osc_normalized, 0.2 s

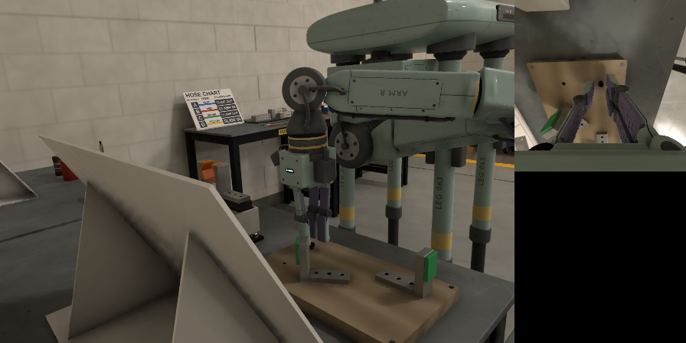R 503 100 50, 0 0 -100, -100 0 0, 20. Base. Camera 934 523 315, -59 -77 -24, -78 62 -7

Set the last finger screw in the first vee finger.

[-0.001, -0.001, -0.033, 0.000, 0.000, 0.000, 0.66, 0.000, 0.000, 0.000]
